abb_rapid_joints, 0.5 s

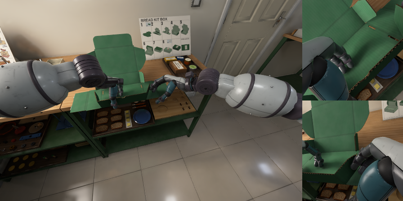R joints 73 68 -53 124 66 -34 68, 651 -142 903, -3 75 -67, 100 4 0, 75, tips 21 11 153, 30 107 155, 6 106 155. L joints 111 44 -85 118 54 -75 63, 687 60 877, -8 2 -100, -96 25 9, 78, tips 22 -10 153, 30 -110 154, 6 -106 154. Torso joints 370. Base. Camera 230 -18 1320, 67 -16 -73, -23 -97 0
T_ROB_R: MoveAbsJ [73.5,68.0,-53.2,124.2,66.4,-33.9,67.6], vmax, fine, tool0;
T_ROB_R: g_MoveTo 75.5;
T_ROB_R: Set_thumb [21.3,10.5,153.4];
T_ROB_R: Set_index [29.8,106.7,154.7];
T_ROB_R: Set_middle [5.7,106.0,154.8];
T_ROB_L: MoveAbsJ [110.8,44.1,-85.5,118.5,53.6,-75.2,63.1], vmax, fine, tool0;
T_ROB_L: g_MoveTo 77.9;
T_ROB_L: Set_thumb [21.6,-10.1,153.0];
T_ROB_L: Set_index [30.3,-110.4,154.3];
T_ROB_L: Set_middle [5.6,-106.4,154.3];
Set_torso [369.9];
Set_base [0.0,0.0,0.0];

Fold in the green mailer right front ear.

T_ROB_R: MoveAbsJ [74.6,63.6,-53.3,123.4,63.5,-37.6,69.9], vmax, fine, tool0;
T_ROB_R: g_MoveTo 75.8;
T_ROB_R: Set_thumb [21.4,10.2,153.4];
T_ROB_R: Set_index [29.8,105.7,154.7];
T_ROB_L: MoveAbsJ [110.6,43.5,-85.9,116.9,55.0,-75.5,62.1], vmax, fine, tool0;
T_ROB_L: g_MoveTo 83.5;
T_ROB_L: Set_thumb [21.5,-10.5,153.0];
T_ROB_L: Set_index [30.3,-116.1,154.3];
T_ROB_L: Set_middle [5.7,-111.6,155.6];
Set_base [-0.2,0.0,0.0];
